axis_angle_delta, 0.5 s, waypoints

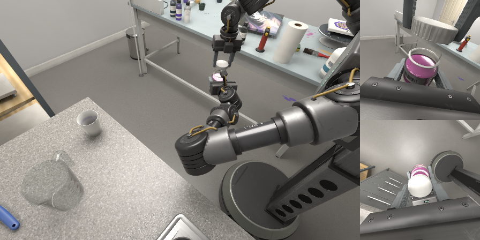R 501 79 178, 0 0 -100, -73 -68 0, 56. L 507 73 86, 68 -68 -26, -71 -71 0, 67. Camera 178 752 652, 40 -50 -77, -75 -66 3

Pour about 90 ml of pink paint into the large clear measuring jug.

right position: 0.0 0.0 1.1; rotation: -0.39 0.46 -0.80 0.1; gripper: 5.0
left position: 0.1 1.0 0.3; rotation: 0.37 0.22 0.90 0.5; gripper: 5.9
